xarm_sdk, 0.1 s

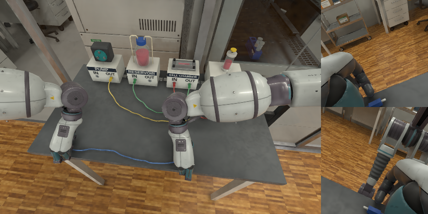R 367 -73 5, 0 -21 -98, -100 -1 0, 12, tips 24 35 133, 26 81 136, 8 54 93. L 367 413 5, -1 21 -98, 100 6 0, 13, tips 24 -35 134, 26 -81 136, 9 -55 92. Base. Head 7 53. Camera 165 9 628, 60 7 -80, 12 -99 0
right.set_servo_cartesian([367.0, -72.7, 5.4, 179.8, -12.1, -89.5])
right.set_gripper_position(88)
right.move_thumb(24.3, 35.0, 133.1)
right.move_index(26.2, 81.4, 135.7)
right.move_middle(8.2, 54.2, 92.6)
left.set_servo_cartesian([366.7, 412.7, 5.4, -179.9, -12.1, 93.2])
left.set_gripper_position(90)
left.move_thumb(23.8, -35.0, 133.8)
left.move_index(25.7, -81.4, 135.8)
left.move_middle(8.9, -54.7, 92.3)
base.move(0.0, 0.0, 0.0)
head.move(7.0, 53.0)

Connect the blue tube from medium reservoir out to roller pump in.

right.set_servo_cartesian([367.0, -72.7, 3.4, 179.8, -12.1, -89.5])
right.set_gripper_position(90)
right.move_thumb(24.3, 34.7, 133.4)
right.move_index(26.2, 81.6, 135.8)
right.move_middle(8.2, 54.3, 92.7)
left.set_servo_cartesian([366.7, 412.4, 3.8, -180.0, -12.1, 93.1])
left.set_gripper_position(88)
left.move_thumb(23.8, -34.8, 133.8)
left.move_index(25.4, -81.4, 135.7)
left.move_middle(8.9, -54.6, 91.9)
